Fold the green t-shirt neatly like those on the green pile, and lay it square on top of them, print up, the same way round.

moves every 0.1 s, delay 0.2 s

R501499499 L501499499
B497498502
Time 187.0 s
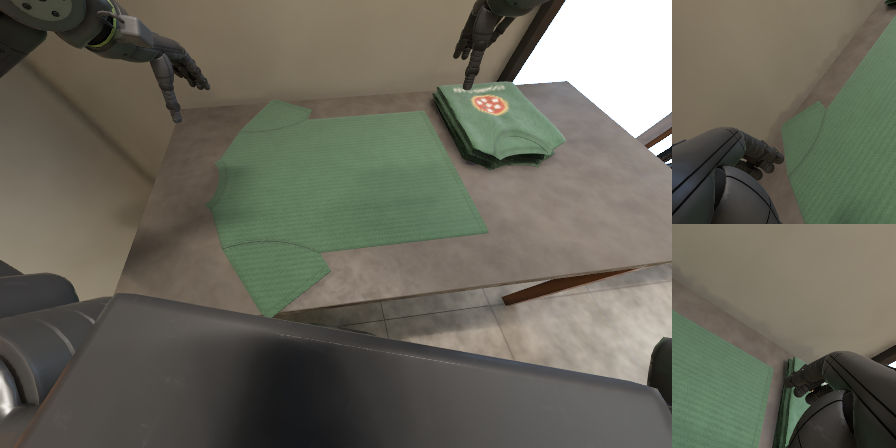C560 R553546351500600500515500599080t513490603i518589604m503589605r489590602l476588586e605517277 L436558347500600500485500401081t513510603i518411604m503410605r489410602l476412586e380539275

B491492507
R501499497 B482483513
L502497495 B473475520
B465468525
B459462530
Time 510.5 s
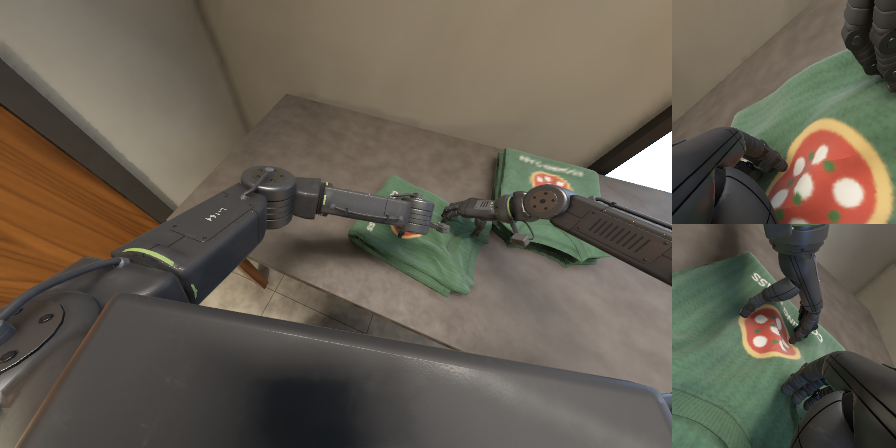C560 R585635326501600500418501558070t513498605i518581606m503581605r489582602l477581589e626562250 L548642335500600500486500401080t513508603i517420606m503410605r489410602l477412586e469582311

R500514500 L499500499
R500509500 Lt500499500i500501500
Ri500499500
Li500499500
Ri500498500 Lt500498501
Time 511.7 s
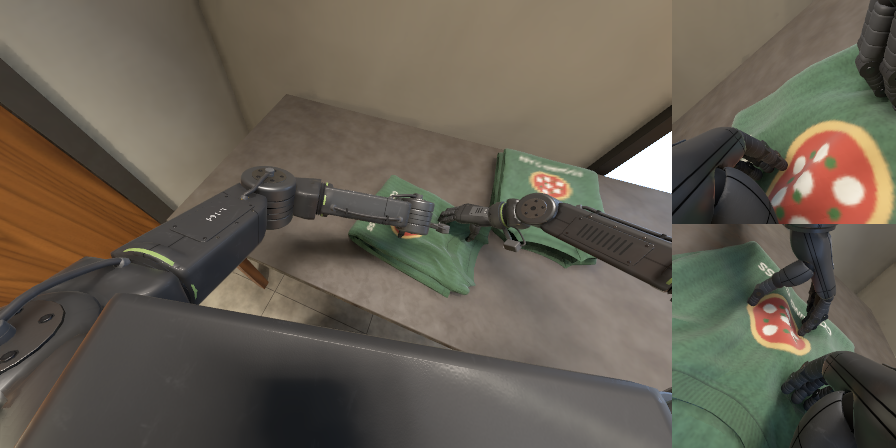C560 R585641326500600501418499558070t513498605i518581605m503581605r489582602l477581589e625565251 L548642335500600500486500401080t513507602i518419606m503410605r489410602l477412586e469582311

Li501500500
Ri500497501m500499500 Li500501500
Li500501500
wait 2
Li500501500
R499501499 L498500500m500501499
R497500498499502499500i499498500 L497500502500502500500i501502501
R495499498499504499500 L496501503500504500500i501503501e496495504
R493499497500505499500m500500501 L495501504501505500500t500499500m500499500e494494505
R492500497500506500500 L494500505501506500500
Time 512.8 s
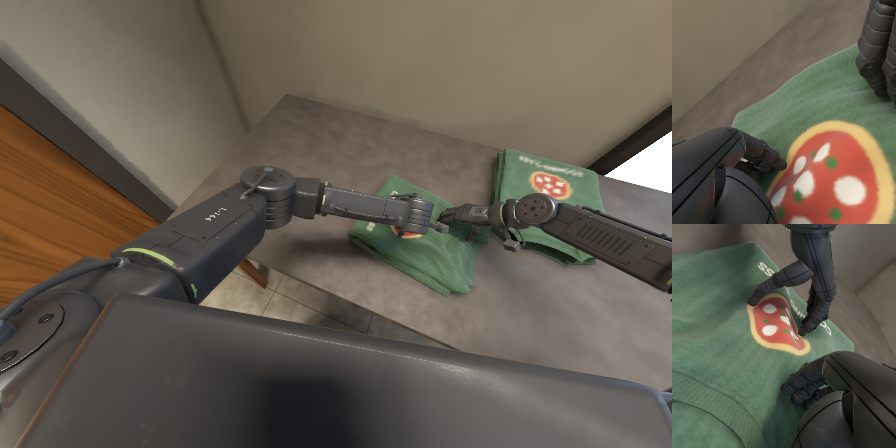C560 R584641326500600500419500559069t513498605i517580605m503580605r489582602l477581589e625565251 L547642335500600499484500401080t514507603i518419606m504411605r489410602l477412586e469582311

R491500496500506500500m500501500 L493500505500506500500
R491501496499507499500 L493500506500507500500t498499500
R490500495499508499500i501499500 L494500506500508500500i499500500m500499501
R490500495499508499500i501500500m501502500 L494500507501509500500
R489500495500509500500 L494500506500509500500t497499500
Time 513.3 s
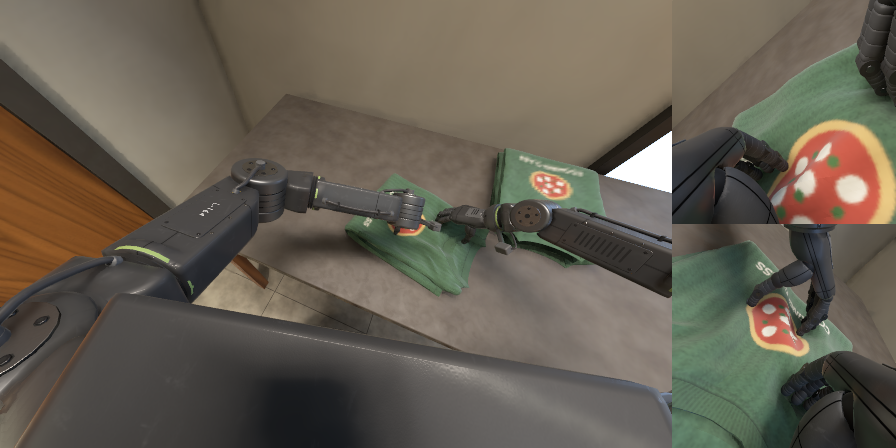C560 R581640325500600500425500566068t513498605i517579605m503580605r489582602l477581589e626563250 L545642338500600500475500403079t515507603i518420606m504411605r489410602l477412586e465580313

R489501495500509500500 L493501506500509500500
R489501495500509500500 L493501506500509500500
R489500495499508500500e500498502 L494500506500509499500m499500499
R488500495499508500500 L495500507500508499500
R489500496500508499500 L496500507500508500500i500499500
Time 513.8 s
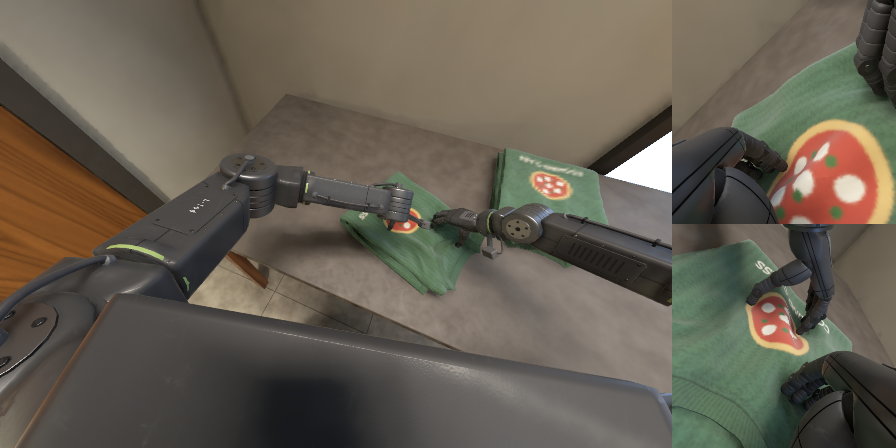C560 R577640323500600501435499576069t513498605i518580605m503581605r489582602l477581589e626563249 L543642340500600500462500407080t513507603i517420606m504410606r489410602l477412586e461579315

R489501495500508499500 L496500506501508500500t498499500
R490500495500508500500 L496500505501508500500
R490500496499507500500 L496500504500507499500
R491500497499507500500i501500500 L497500504500506500500m501500500
R492500497500506500500 L497501504500506500500
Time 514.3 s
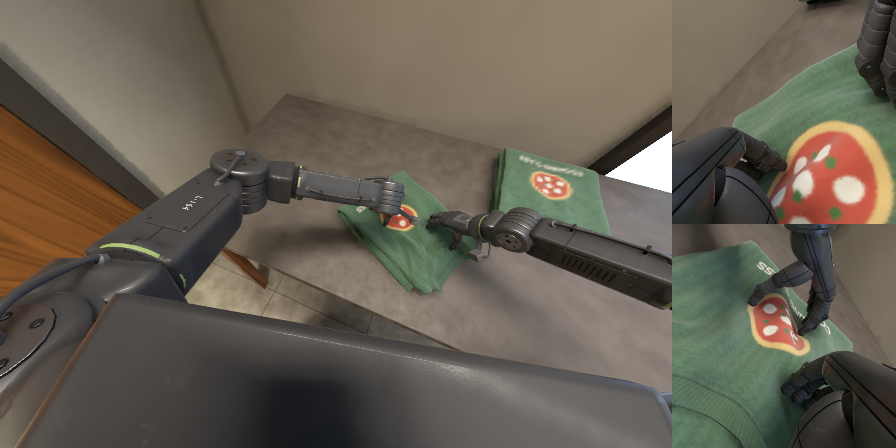C560 R573640321500600501444499583070t513498605i518580605m503581605r489582602l477581589e626563248 L542642343500600500451500413080t513507603i517419606m503410605r489410602l477412586e457577316

R493500498500505500500m500501501 L497501503500505500500i501499499
hold
Li501498499
L499500500i500500501
Ri500499501 Li500501501
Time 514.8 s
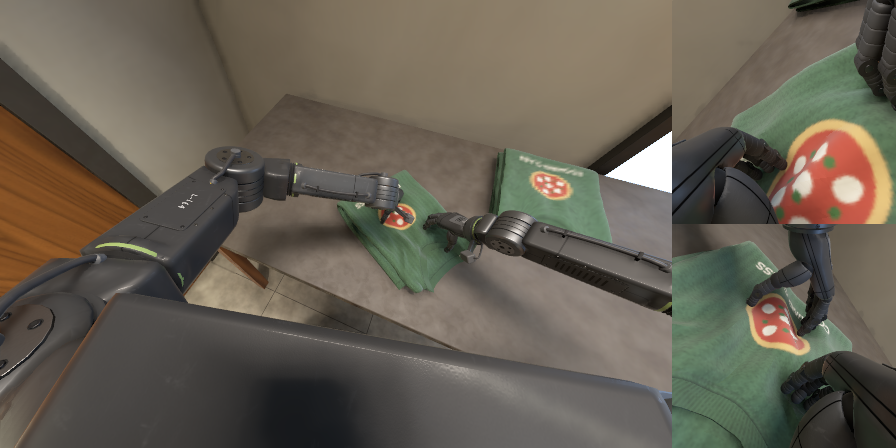C560 R571640321500600500451499587070t513498605i518581605m503581606r489582602l477581589e626565248 L541642345500600500445500416080t513507603i518419605m504410605r489410602l477412586e455576316

hold
hold
Ri500499500m500500499 Li499500499
Rt500501500i500501500m500501499r500499500l500499500 Li499499499
Rt500507501i500498500m500499500r500495500l500497501
Rt500512501i500495501m500497501 Li500500501
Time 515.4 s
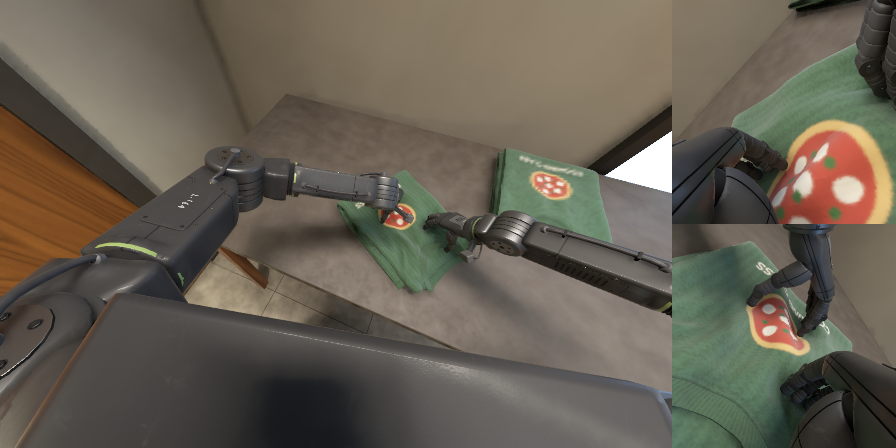C560 R571640321500600500451499587069t513498605i518580606m503581606r489582602l477581589e626565248 L541642345500600500445500416080t513507603i518419606m504410605r489410602l477412586e455576316

Rm500498500 Lt499499500i500502501
Rt500504500i500497500r500498500 Li500502500
Rt500499500m500499500r500498500l499501500 Li500501500
Rt500497499i500499499r500497500 Li500499500
Rt500497499
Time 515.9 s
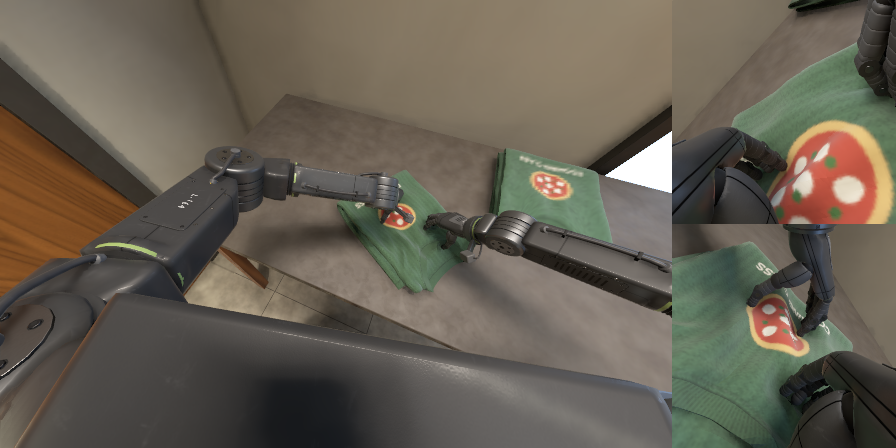C560 R571640321500600500451499587057t513509606i518578606m503579605r489577602l478575592e626565248 L541642345500600499445500416079t513507603i517419606m504410605r489410602l477412586e455576316

Rt500497499r500498500
Rt500499500i500498500m500497500r500497500l500498500
hold
hold
Li501499499
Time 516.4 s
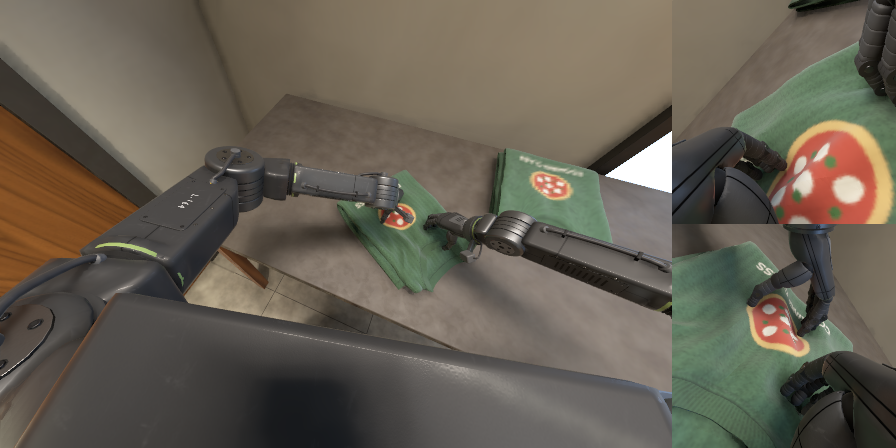C560 R571640321500600500451499587060t513505605i517578605m503579605r489573602l477574592e626565248 L541642345500600499445500416080t513507603i517419606m504410605r489410602l477412586e455576316

Rt500499500 Lt499500500
Lt500499500i501498499
Li500499500
Lt500499500i500501501
Lm499500501
Li500502500
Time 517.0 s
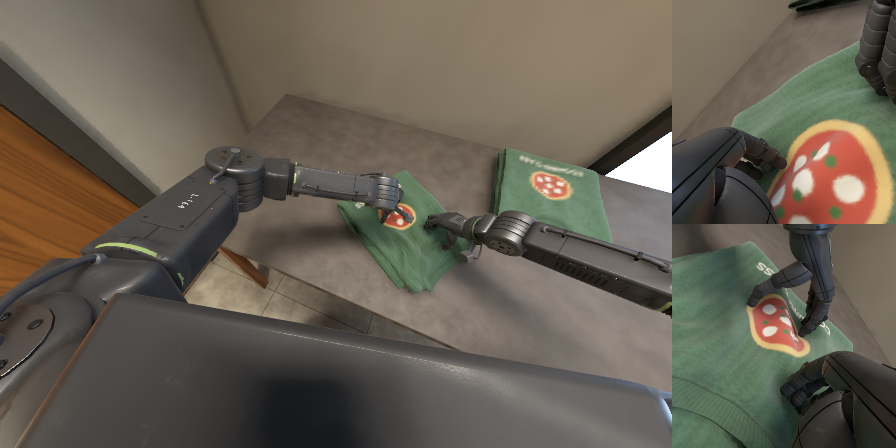C560 R571640321500600500450499587060t512505605i517578605m503578605r489572602l477574592e626565248 L541642345500600499445500416080t513507603i518417605m504410605r489410602l477412586e455576316

hold
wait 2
Li499502501
Lm500500499
hold
hold
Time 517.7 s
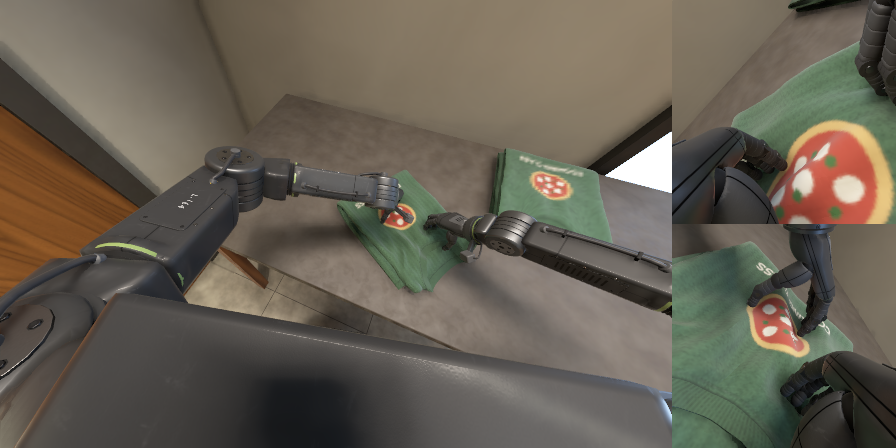C560 R571640321500600500450499587060t512505605i517578605m503578605r489572602l477574592e626565248 L541642345500600500445500417079t513507602i517419606m503410606r489410602l477412586e455576316

hold
R498500498500502499500 L499500500501502500500i501500500e501497501
R496500497500504499500 L499500501501503500500e500496502
R494500496500505499500 L498500502500505500500i500499499e499496502
R492501496499506500500 L498500503500506499500t499499500e497497501
R491500496499507500500 L498499504500507499500t498499500
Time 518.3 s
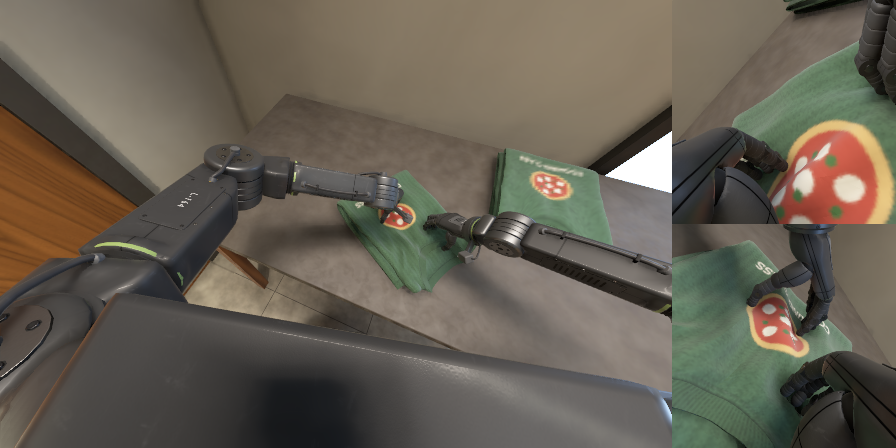C560 R570640320500600501453499588060t512505605i517578605m503578605r489572602l477574592e626565248 L541642345500600500443500418079t514507603i518420606m503411605r489410602l477412586e455575317

R490500496499508500500 L498499504500508499500i500500501
R489500496500508500500 L497499504500508500500i500496500
R489501495500508500500 L497499504500509500500i500493499
R489501496500509500500 L498500504500509500500i500493498
R489501496500510500500 L499501504500509500500i501494498
